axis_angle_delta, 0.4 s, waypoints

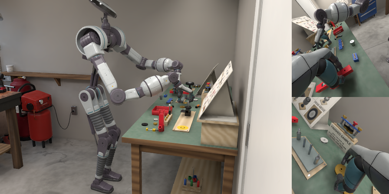R 741 1 870, 3 1 -100, 91 41 3, 23, tips 25 28 134, 25 88 136, 9 56 79. L 592 294 894, 0 0 -100, -25 97 0, 16, tips 21 -40 153, 30 -76 154, 5 -76 154. Base. Camera 1062 -2058 1455, -30 92 -25, 95 30 0

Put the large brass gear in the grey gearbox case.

right position: 0.0 0.1 -0.6; rotation: -0.83 0.56 -0.01 0.5; gripper: 0.8; thumb: -0.1 1.6 -0.7; index: 0.3 -1.7 -0.7
left position: 0.0 0.0 0.1; rotation: 0.62 -0.79 0.00 0.1; gripper: 0.1; thumb: 0.2 -2.8 -1.0; index: -0.1 1.6 -0.6; middle: 0.1 1.1 -0.5
base: 0.0 0.0 0.0
